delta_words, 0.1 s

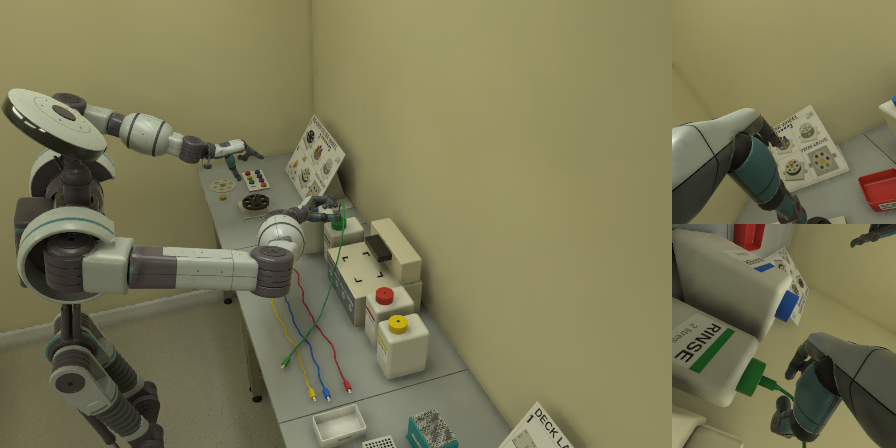R 9 1154 1788, 98 10 15, -14 -7 99, 17, tips 24 32 134, 26 84 135, 9 54 92. L -345 1144 2088, 46 84 29, -71 55 -44, 72, tips 22 6 154, 22 -117 156, 8 -55 93. Base. Camera 1394, 0 56 83, 100 0 0

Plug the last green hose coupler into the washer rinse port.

R left 31 up 9 near 5 close 1t500500500i500500500m500500501 L right 16 down 1 near 55 cw 3 close 5t499494500i499499498m500500500 B500500500
